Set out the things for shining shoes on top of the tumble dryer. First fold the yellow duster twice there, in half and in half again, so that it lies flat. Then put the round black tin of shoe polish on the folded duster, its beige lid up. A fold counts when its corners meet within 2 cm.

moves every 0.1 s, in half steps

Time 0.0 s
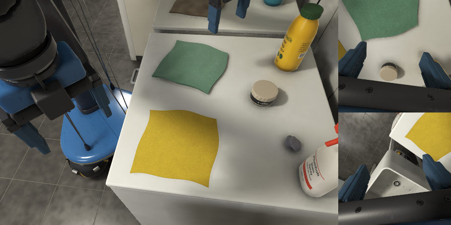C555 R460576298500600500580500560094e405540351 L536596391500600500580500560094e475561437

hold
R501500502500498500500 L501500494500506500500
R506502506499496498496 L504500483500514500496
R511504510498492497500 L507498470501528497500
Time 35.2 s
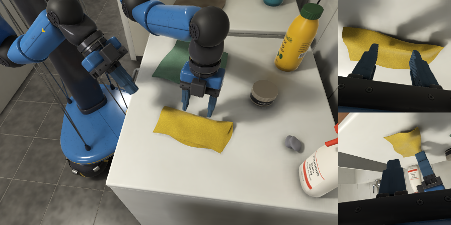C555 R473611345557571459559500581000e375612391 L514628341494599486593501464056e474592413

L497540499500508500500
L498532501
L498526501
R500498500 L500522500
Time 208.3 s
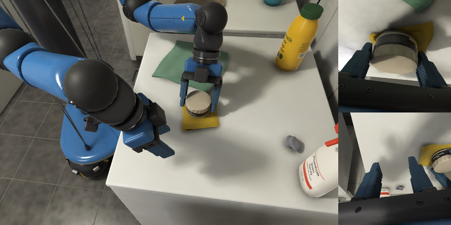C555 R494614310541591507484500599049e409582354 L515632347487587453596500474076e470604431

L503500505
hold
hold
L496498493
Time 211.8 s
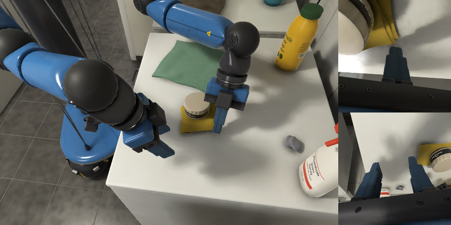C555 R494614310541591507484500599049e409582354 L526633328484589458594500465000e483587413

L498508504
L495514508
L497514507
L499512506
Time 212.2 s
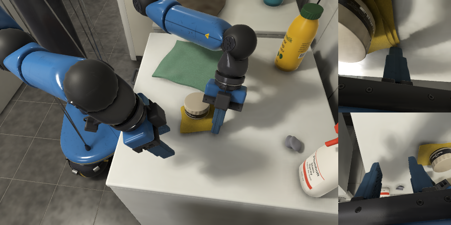C555 R494614310541591507484500599049e409582354 L525635329484589458594500465000e483589414

L499508506
L498506508
L498506508
L500506507
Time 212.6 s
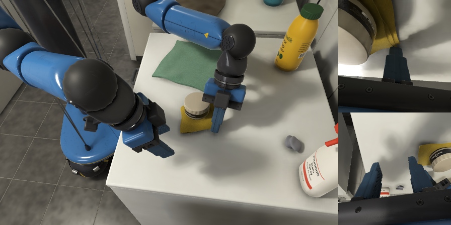C555 R494614310541591507484500599049e409582354 L525635330484589457594500465000e482590415

L501506509
L499506510
L499496506
L499488503
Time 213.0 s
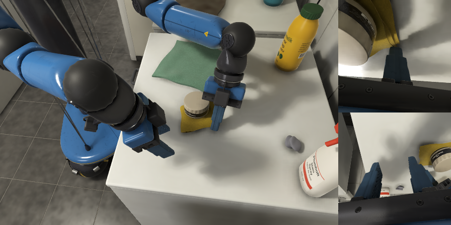C555 R494614310541591507483500599049e409582354 L525635332484589457594500465000e482590416

L500488500
L500492500
hold
hold
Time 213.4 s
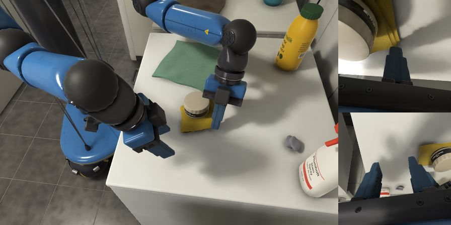C555 R494614310541591507484500599049e409582354 L525633332484589457594500465000e482590416

L507482503
L519462507500502500500
L532454517498510501500
L539458527497522502500
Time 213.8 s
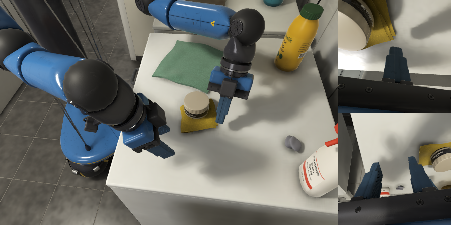C555 R494614310541591507484500599049e409582354 L529627333482589458592500462000e485588416

L540470533497530502500
L539484535497532502500
L536490534495532503500
L536492534495532503500
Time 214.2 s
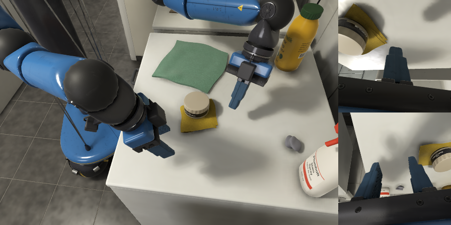C555 R494614310541591507484500599049e409582354 L538622341471587460581500441000e495581416

L529492527497526502500
L519494519498518501500
L510496512
L503498505500502500500
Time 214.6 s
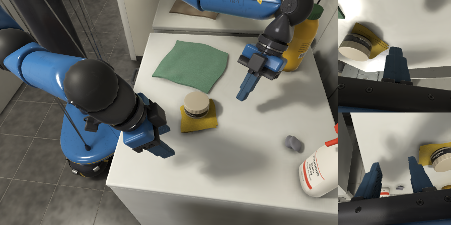C555 R494614310541591507484500599049e409582354 L542621345464586463572500430000e500575416

hold
hold
L499500498500500500540
L499500498500500500540
L500498500500500500540
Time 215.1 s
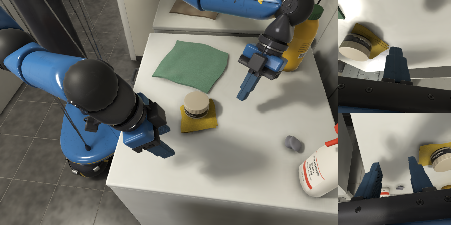C555 R494614310541591507484500599049e409582354 L542621345464586463571500430000e500574416

L498498501500500500540
L498498501500500500540
L500500500500500500540
L500500500500500500540
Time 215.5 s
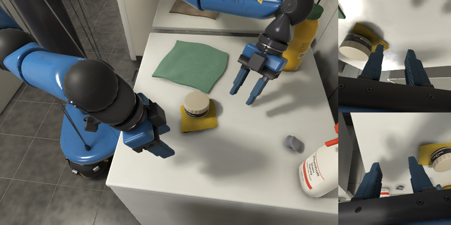C555 R494614310541591507484500599049e409582354 L542621345464586463571500430046e500574416

L500500500500500500540
L498500501500500500533
hold
hold
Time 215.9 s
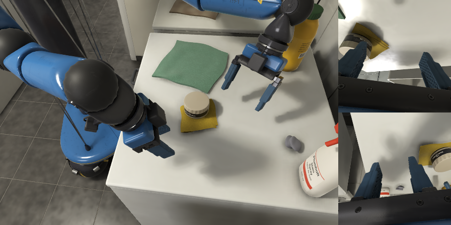C555 R494614310541591507484500599049e409582354 L542621345464586463571500430094e500574416

L500498500
hold
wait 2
L502480503
L502460506
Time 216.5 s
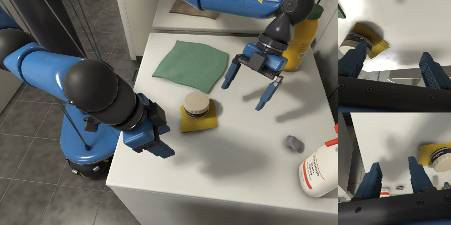C555 R494614310541591507484500599049e409582354 L542620346464586463571500430094e501574416

L503442508
L502434511
L501440509
L502456506
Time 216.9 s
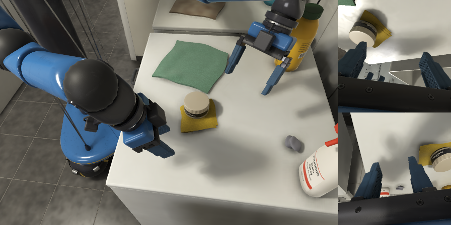C555 R494614310541591507484500599049e409582354 L543607347464586463572500430094e502573416

L502476503
hold
hold
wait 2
L498498501
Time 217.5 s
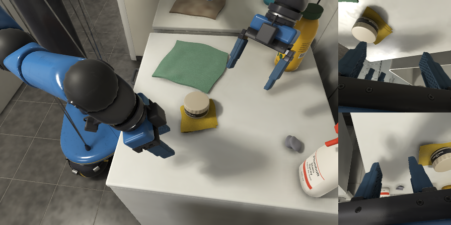C555 R494614310541591507484500599049e409582354 L543604348464586463571500430094e502572416

hold
hold
L500500500
hold
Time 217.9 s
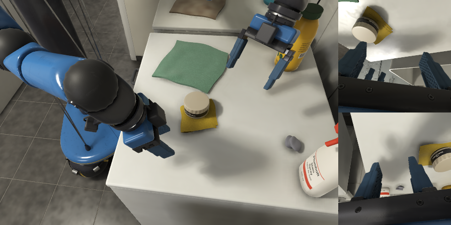C555 R494614310541591507484500599049e409582354 L543604348464586463571500430094e502572416

hold
hold
hold
hold
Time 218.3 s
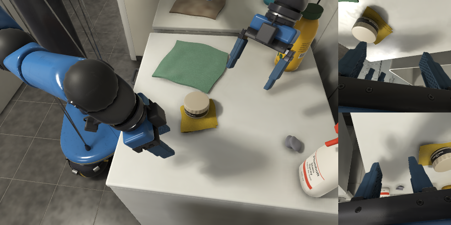C555 R494614310541591507484500599049e409582354 L543604348464586463571500430094e502572416

done
